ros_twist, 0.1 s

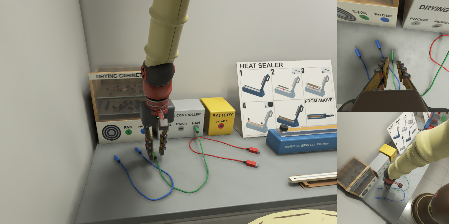R 566 159 45, 15 3 -99, 15 -99 0, 24. Base. Camera -5 203 461, 89 -13 -44, -14 -99 0

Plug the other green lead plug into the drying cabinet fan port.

twist: {linear: {x: 0.013, y: 0.006, z: -0.003}, angular: {x: 0.00, y: 0.00, z: 0.00}}
gripper: {position: 0.018}
cmd_vel: {linear: {x: 0.000, y: 0.000}, angular: {z: 0.00}}
